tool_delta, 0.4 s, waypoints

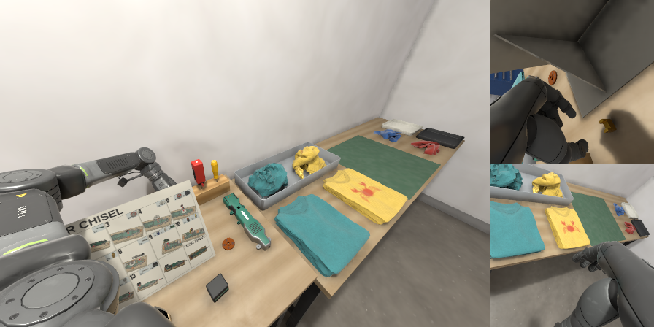R 457 199 51, 0 100 0, 23 0 97, 96, tips 15 -12 123, 21 106 124, 4 106 125, -13 107 122, -28 104 102. L -291 543 474, 21 94 25, -61 -7 79, 20, tips 15 -22 125, 15 -72 126, 6 -43 74, -10 -40 66, -21 -39 60. Base. Head 29 35. Camera 640, 0 58 81, 100 0 0

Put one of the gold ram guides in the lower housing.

R500500500500500500500t500500500 L525495564504499499499t500500500i500500500m500499500r499500500l500500500 B500500500
